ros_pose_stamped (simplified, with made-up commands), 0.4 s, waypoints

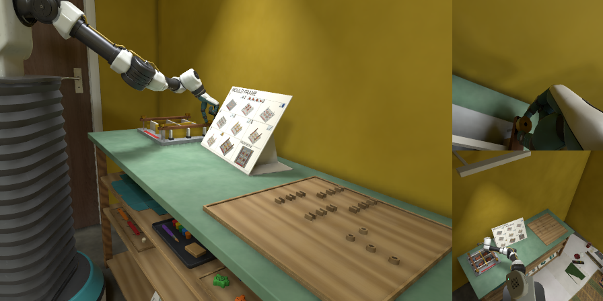R 390 -711 874, -1 0 -100, 31 -95 0, 10, tips 14 30 124, 15 65 125, 6 45 63, -10 42 56, -22 42 51. Base. Camera -1048 -720 1126, 96 -5 -27, -4 -100 5
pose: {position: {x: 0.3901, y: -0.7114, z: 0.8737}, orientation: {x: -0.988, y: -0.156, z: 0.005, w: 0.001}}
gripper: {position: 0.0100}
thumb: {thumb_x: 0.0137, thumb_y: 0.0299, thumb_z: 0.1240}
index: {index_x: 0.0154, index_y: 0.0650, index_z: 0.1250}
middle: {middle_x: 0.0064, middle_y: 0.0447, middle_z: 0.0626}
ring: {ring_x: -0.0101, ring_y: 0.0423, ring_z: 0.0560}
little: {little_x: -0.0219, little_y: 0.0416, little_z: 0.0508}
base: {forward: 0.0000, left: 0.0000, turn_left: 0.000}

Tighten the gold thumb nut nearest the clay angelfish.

pose: {position: {x: 0.3902, y: -0.7118, z: 0.8741}, orientation: {x: -0.990, y: 0.140, z: 0.005, w: 0.001}}
gripper: {position: 0.0000}
thumb: {thumb_x: 0.0202, thumb_y: 0.0652, thumb_z: 0.1079}
index: {index_x: 0.0218, index_y: 0.0299, index_z: 0.1080}
middle: {middle_x: 0.0064, middle_y: 0.0448, middle_z: 0.0625}
ring: {ring_x: -0.0100, ring_y: 0.0433, ring_z: 0.0560}
little: {little_x: -0.0215, little_y: 0.0417, little_z: 0.0506}
